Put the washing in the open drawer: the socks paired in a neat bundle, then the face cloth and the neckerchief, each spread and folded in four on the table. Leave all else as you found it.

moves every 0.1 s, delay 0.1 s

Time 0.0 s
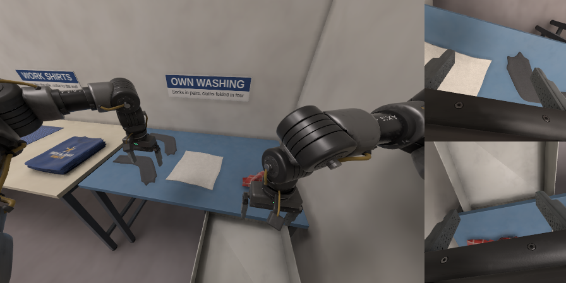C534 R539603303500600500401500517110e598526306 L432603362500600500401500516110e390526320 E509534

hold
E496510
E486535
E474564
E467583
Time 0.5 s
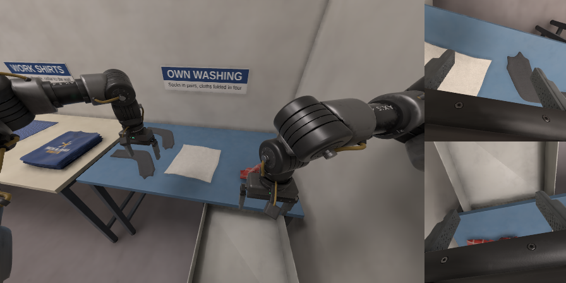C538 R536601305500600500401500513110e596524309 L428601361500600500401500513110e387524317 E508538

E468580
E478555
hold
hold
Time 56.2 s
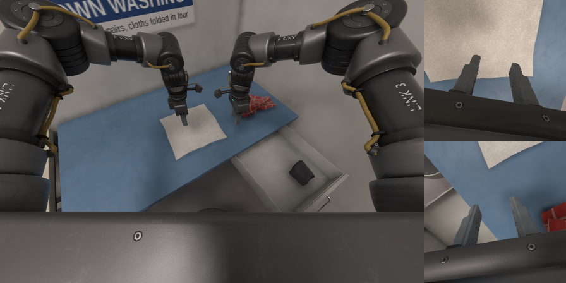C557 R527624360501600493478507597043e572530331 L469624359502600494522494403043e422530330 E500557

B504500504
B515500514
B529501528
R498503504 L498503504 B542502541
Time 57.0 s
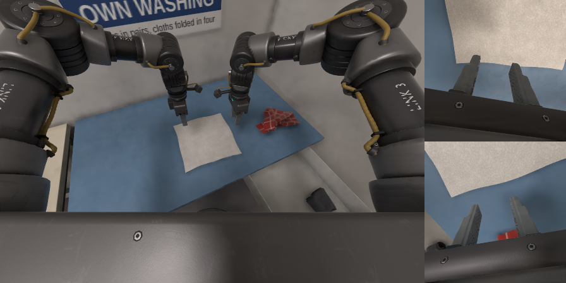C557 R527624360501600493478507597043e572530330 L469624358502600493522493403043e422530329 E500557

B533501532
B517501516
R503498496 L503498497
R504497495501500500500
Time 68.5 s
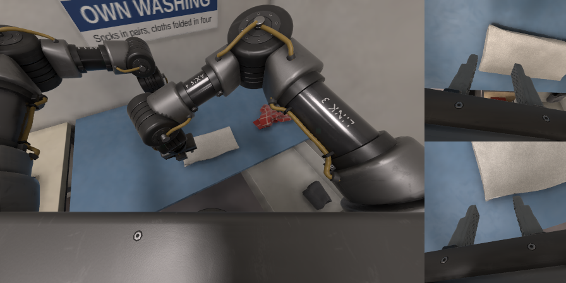C556 R473624318500596529594490533050e521531322 L460623348520596480593489536050e400538327 E500557

hold
hold
hold
hold
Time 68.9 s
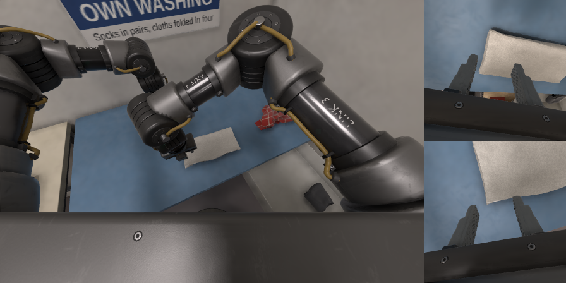C557 R473624317501596529594490533050e521531320 L460624347520596479593489536050e400538325 E500557

R499501502
hold
hold
hold
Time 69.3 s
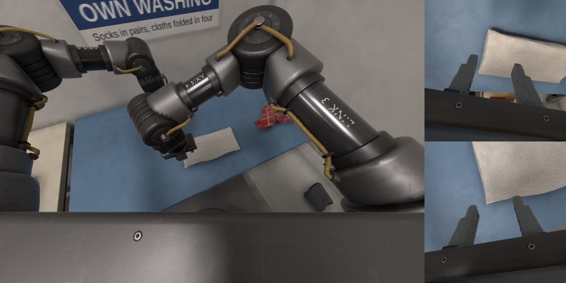C557 R473624317501596529594490533050e522531319 L460624347520596479593489536050e400538325 E500557

R500505500 L501506498 B500500500
R499513502e500516503 L502514496
R499523504e501529505 L503524492
R498528504e500537504 L504529491
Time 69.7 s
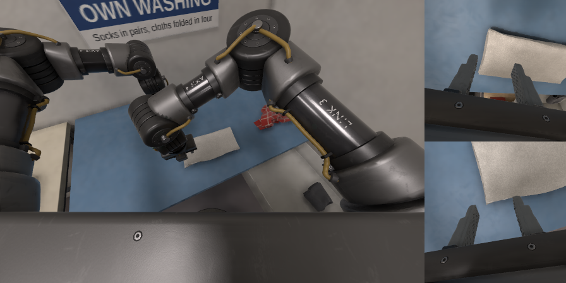C557 R473626318501596529594490533050e521534321 L460626346520596479593489536050e400540326 E500557

R495525504e500540503 L504526491
R493518502e500535501 L503519493e500508502
R495509501e500520500 Le500506500
R498504500 L500503498
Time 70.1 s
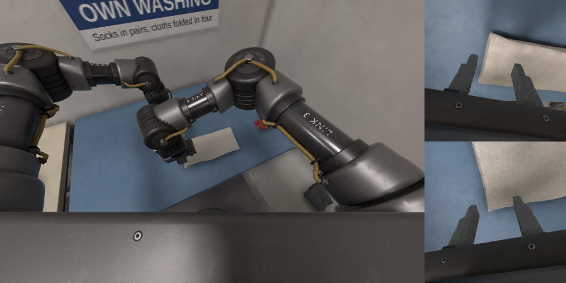C557 R471636319501596528594490533050e521548321 L462636343520596479593489536050e401546326 E500557

L500500500
R500500500500499500500
hold
R501500500
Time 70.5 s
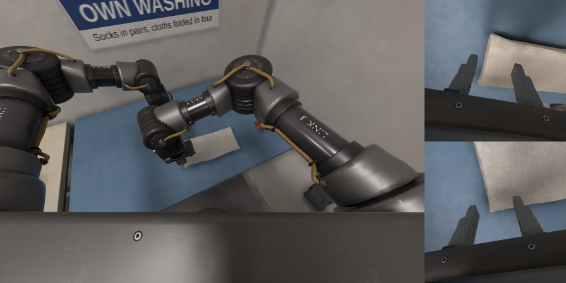C557 R471637319500596529594490534050e521550322 L462637343520596479593489536050e401547326 E500557

R501504500 L501503500500499501500
R501511499 L501510500
R501519499500499500500 L502520500500498500500
R501527499500498500500 L502528500500498500500
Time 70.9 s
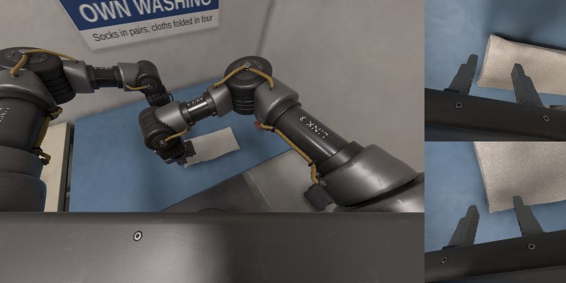C557 R471639319500596529593489534050e521551322 L462639343519596479592490537050e401548326 E500557

R501528500500498500500 L502528499500498500500
R501522500500498500500 L501522500
R501514501 L501514500
R500509500 L500509500
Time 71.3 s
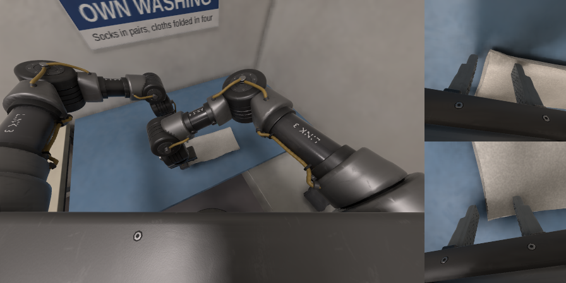C557 R471649319500596528593489536050e521558321 L463649343520596479591490539050e403555326 E500557

R500505500 L500505500
hold
R501502500500500500494 L501503500500500500494
R503502501 L502503501
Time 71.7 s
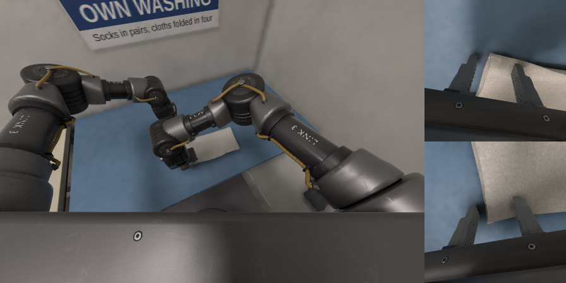C557 R471651320500596529592489537050e521560321 L463651343520596480591490539050e403557327 E500557

R505502502500500500482e503497502 L504502502500500499482
R506502503e502493502 L507502503
R506501503500500500490e502493502 L507502503500500500490
R506502503e503497502 L507502503
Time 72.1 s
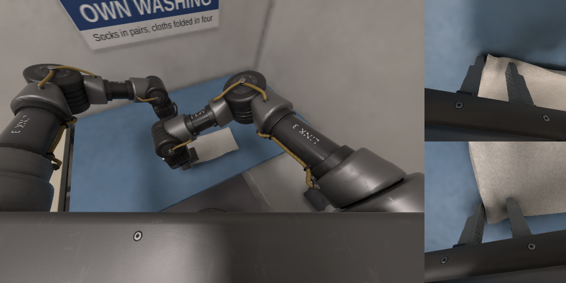C557 R473651320500596529592489537032e522559322 L464651343520596479591490539032e404557327 E500557

R505502502499500500490 L505502502500500500490
R506502503499500500490 L505502502500500500490
R505502502499500500493 L505502502500500500493
R506502502500500500493 L505502502500500500493
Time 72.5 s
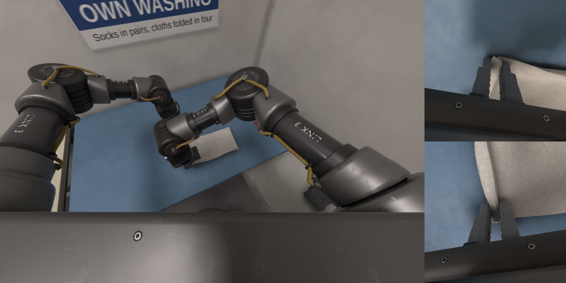C557 R475651321500596529592489537014e523557323 L466651344520596480591489539013e406557328 E500557

R505503502500500500495 L504502501500500500493
R503503502499500500495 L502502501500500500495
R502503501499500500495 L501502501500500500495
L500503500500500500495
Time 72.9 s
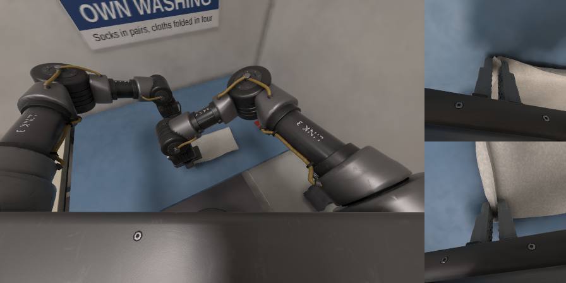C557 R476650321500596529592489537009e525557323 L467651345520596480591489539010e407557328 E500557

hold
L500502500
hold
hold
R504499501499500501500 L503497501499500502500
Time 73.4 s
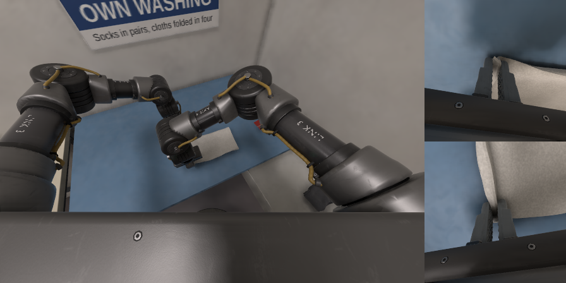C557 R476650321500596529592489537009e525557323 L468651345521596480591488539009e407557328 E500557

R507492502499500502500e508485505 L506491502499500503500
R513482502498500504500e517474509 L511481504498500504500
R518473502498499505500e526470512 L515471506498500505500
R523467503498499504500e531470512 L522465508498501504500
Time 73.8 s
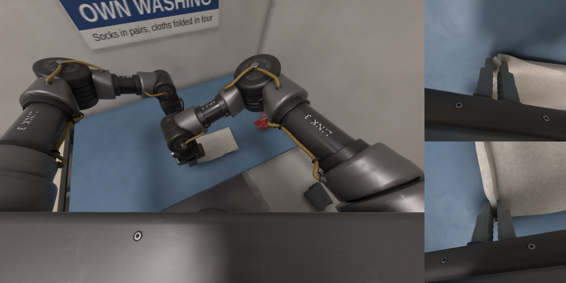C557 R479645322496596528593493537008e528552325 L471646345517596478592492539008e411555329 E500557

R528465506e529460508 L528464511499501503500
R535468511499500499500e531459506 L534467516501500501500
R541473514500500497500e534467505 L540472519502499498500
R546483517500501496500e540479506 L546481521502499497500
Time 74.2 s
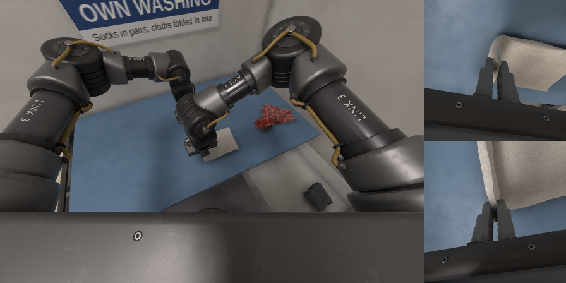C557 R491632326494596528593495538008e540537329 L482632350515596477592495539008e423546332 E500557

R549492519500501495500 L550491523502499496500
R548504518500501495500 L549504523503499496500
R545513517501500496500 L546514521503499496500
R538522514501500496500 L538522518503499497500
